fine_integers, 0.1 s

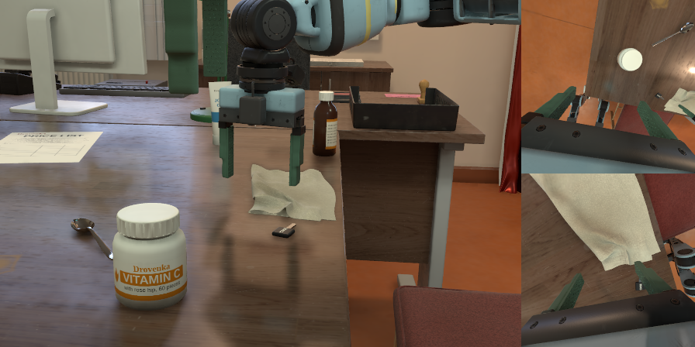R 471 -411 58, 1 0 -100, -97 25 -1, 91. L 482 -73 236, 0 0 -100, 0 -100 0, 110. Camera 378 409 283, 11 -96 -26, -99 -11 1
47114,-41116,5808,-19192,24794,-114,9128,48225,-7266,23585,31414,12,-14,11000

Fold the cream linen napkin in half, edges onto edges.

44011,-40200,3789,-20217,23965,-197,5846,48169,-7281,23615,31419,7,-4,11000
